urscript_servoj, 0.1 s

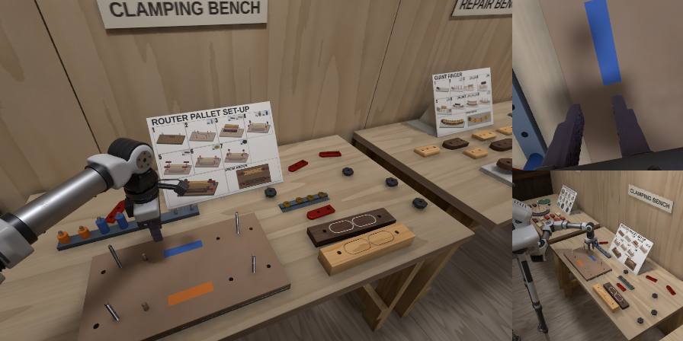R joints -62 98 87 104 82 91 45, 727 77 94, 0 0 -100, -100 -4 0, 30. Torso joints 552. Base. Head -18 36. Camera 253 -28 580, 77 -26 -58, -32 -95 0
servoj([-1.0753, 1.7059, 1.5102, 1.8213, 1.4265, 1.5967, 0.7793])
rq_move(186)
set_torso([0.552])
set_base([0.000, 0.000, 0.0000])
set_head([-0.3219, 0.6219])

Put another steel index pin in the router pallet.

servoj([-0.9324, 1.7028, 1.5369, 1.6261, 1.4451, 1.5937, 0.8343])
